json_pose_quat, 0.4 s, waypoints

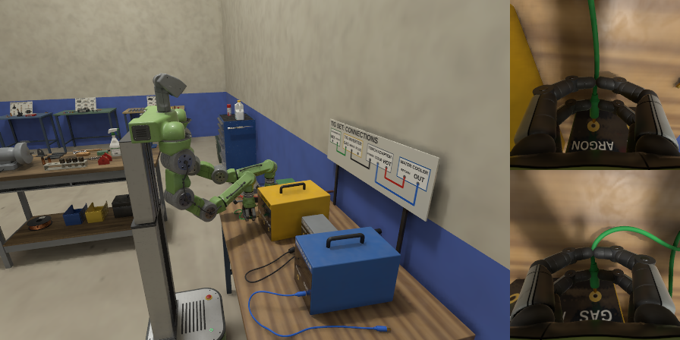R 417 27 45, -2 0 -100, -7 100 0, 0, tips 18 -10 131, 18 5 131, -18 11 130, -18 -13 130. L 586 184 46, 0 0 -100, -2 100 0, 0, tips 19 8 132, 18 -7 131, -18 -12 130, -18 12 130. Base. Camera 173 -1377 877, 19 92 -35, 98 -21 -2
{"right": {"position": [0.417, 0.027, 0.045], "rotation": [0.011, 0.035, -0.999, 0.000], "gripper": 0.000, "thumb": [0.018, -0.010, 0.131], "index": [0.018, 0.005, 0.131], "middle": [-0.018, 0.011, 0.130], "ring": [-0.018, -0.013, 0.130]}, "left": {"position": [0.586, 0.184, 0.046], "rotation": [0.001, -0.011, 1.000, 0.000], "gripper": 0.000, "thumb": [0.019, 0.008, 0.132], "index": [0.018, -0.007, 0.131], "middle": [-0.018, -0.012, 0.130], "ring": [-0.018, 0.012, 0.130]}, "base": [0.000, 0.000, 0.000]}

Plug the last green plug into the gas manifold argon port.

{"right": {"position": [0.427, 0.027, 0.046], "rotation": [0.008, 0.035, -0.999, 0.001], "thumb": [0.018, 0.011, 0.114], "index": [0.018, -0.025, 0.105], "middle": [-0.018, -0.016, 0.108], "ring": [-0.018, 0.016, 0.108]}, "left": {"position": [0.595, 0.185, 0.046], "rotation": [0.002, -0.010, 1.000, 0.001], "thumb": [0.019, -0.013, 0.114], "index": [0.018, 0.024, 0.104], "middle": [-0.018, 0.017, 0.107], "ring": [-0.018, -0.017, 0.107]}, "base": [0.000, 0.000, 0.001]}
